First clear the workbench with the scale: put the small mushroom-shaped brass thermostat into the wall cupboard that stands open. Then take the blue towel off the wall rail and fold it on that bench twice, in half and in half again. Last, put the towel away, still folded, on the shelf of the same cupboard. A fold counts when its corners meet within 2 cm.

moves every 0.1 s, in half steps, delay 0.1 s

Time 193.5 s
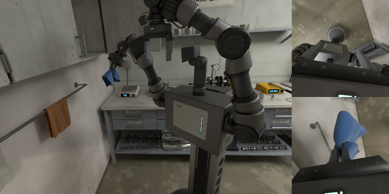C521 R430554536445581519579558482010e490509464 L511519411500600500436500576110e574505391

R502450499e501452502 L500452497e502452506
R500452500e500454500 L502452499e501454502
R500452500e500454500 L501452502e501452504
R500454500e500454500 L501452502e499452498
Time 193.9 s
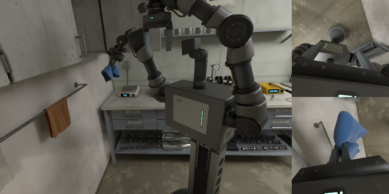C521 R430545536445581520579558482010e490500465 L511510410500600500435500576110e574496392

R500452500e500452500 L500452500e501452502
R500454500e500452500 L500454500e499452496
R502452499e500452500 L502454499e499452498
R502452499e500452500 L500452500e501452502
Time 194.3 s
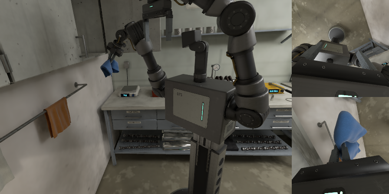C521 R430536536445581520579558482010e490491465 L511501411500600500435500576110e574487392

R502450499e500452500 L500452500e501452502
R500452500e500452500 L500452500e499452498
R500452500e500452500 L502452499e500452500
R500454500e500454500 L502454499e500454497
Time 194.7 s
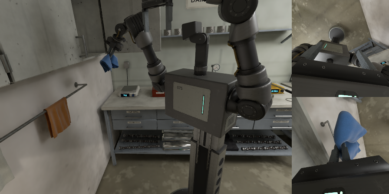C521 R431526536445581520579558482010e490482465 L511492411500600500435500576110e574478392

R500454500e500454500 L500454500e500454497
R500454500e500454500 L500454500e499454496
R500452500e500452500 L500452500e500452500
R502454499e499454498 L502454499e498452494
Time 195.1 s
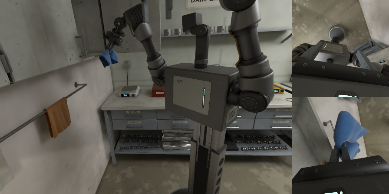C521 R430518536445581520579558482010e490473465 L511483411500600500435500576110e574469391

R502460499e495454496 L502462499e502452489
R502470499e495464496 L502472499e503460490
R500482500e496478498 L499484498e502474496
R500492500 L500492500
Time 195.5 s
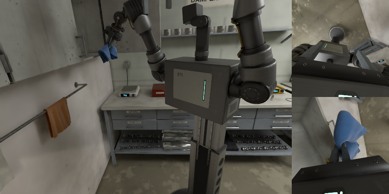C521 R431510536445581519579558482010e490464464 L511476411500600500435500576110e574460390

hold
hold
hold
hold
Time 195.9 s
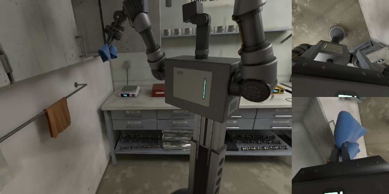C521 R430509536445581520579558482010e489463464 L511475411500600500435500576110e575459390

hold
hold
hold
hold
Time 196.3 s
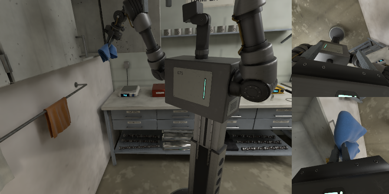C521 R430509536445581520579558482010e489463464 L511475411500600500435500576110e574459390

hold
hold
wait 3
R480506503499498498500
R460514507499498496500
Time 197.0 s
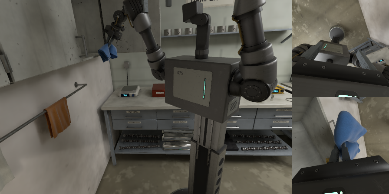C521 R430509536445581520579558482010e489463464 L511475411500600500435500576110e574459390

R446520511500498493500
R441520512
R443516511499500496500 L497500500
R447512510499500496500
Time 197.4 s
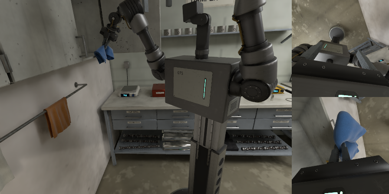C521 R422512538448583519581555482010e483465468 L511475411500600500435500576110e574459390

R454508509499500496500
R456504508499498496500
R457502510499498496500
R457502510499498496500
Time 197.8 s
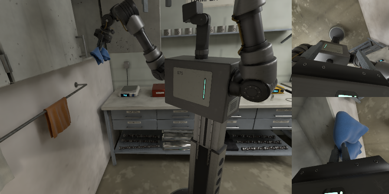C521 R412514540450585518583553481010e477466473 L511475411500600500435500576110e574459390

R458504511499500496500
R457502510499500496500
R457500510
R459500509500500497500
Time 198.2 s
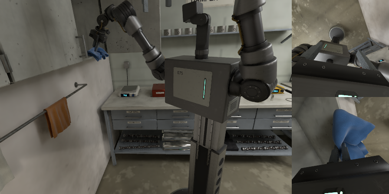C521 R404515542453587517585550481010e473468479 L511475411500600500435500576110e574459390

R459502509499500496500
R459500509499498496500
R460502510499498496500
R462502509
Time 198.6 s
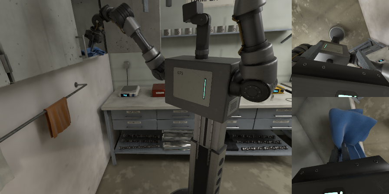C521 R396515543455588517586548481010e469469487 L511475410500600500435500576110e574459390

R462500509500500497500
R463500508500500497500
R463498508499500496500
R463500508
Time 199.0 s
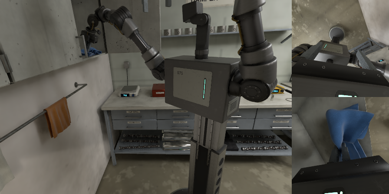C521 R388515545457589517587546481010e466471494 L511475411500600500435500576110e574459390

R462500509
R463502511499500498500
R462502509499498496500
R465500507
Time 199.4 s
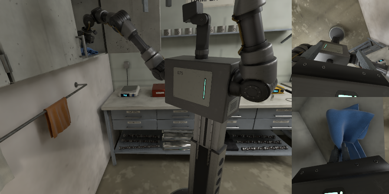C521 R381515547458589516587545481010e463474503 L511475411500600500435500576110e574459390

R476500505
hold
hold
R505498496499500498500
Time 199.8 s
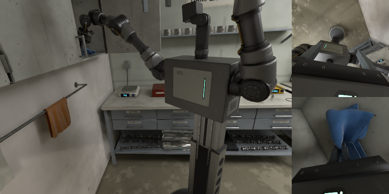C521 R376516548459590516588543481010e461478511 L511475411500600500435500576110e574459390

hold
R502500499
hold
R496500501500502500510
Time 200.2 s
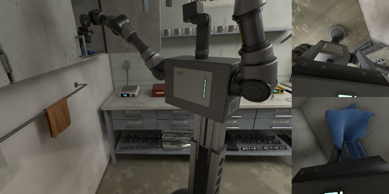C521 R376515548460590516588543481010e461478512 L511475410500600500435500576110e574459390

R493496500
R490492500500500500521
R491490502
R491488502500500500504
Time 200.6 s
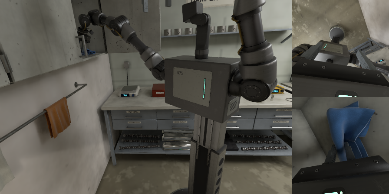C521 R375515548460590516588543480031e461479513 L511475411500600500435500576110e574459390

R492484503
R496476501
R500470500
R508462497
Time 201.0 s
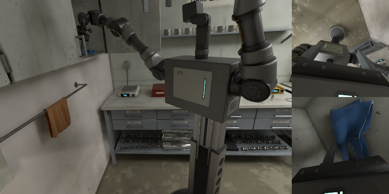C521 R373512548460590516588543480035e460481518 L511475411500600500435500576110e574459390

R518454497
R524448495501500502503e516490511
R528442494502500506500e522482503
R531442494503500510505
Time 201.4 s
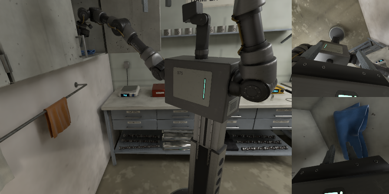C521 R376504548459590516588543480035e462480520 L511475411500600500435500576110e574459390

R532438493503500518500
R530448493505500516500
R520468493
R508490497
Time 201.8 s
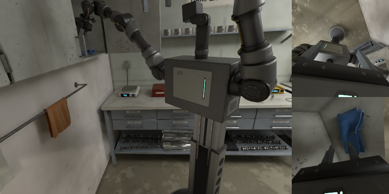C521 R381493547451585518584552481040e469473516 L511475411500600500435500576110e574459390

hold
hold
hold
hold
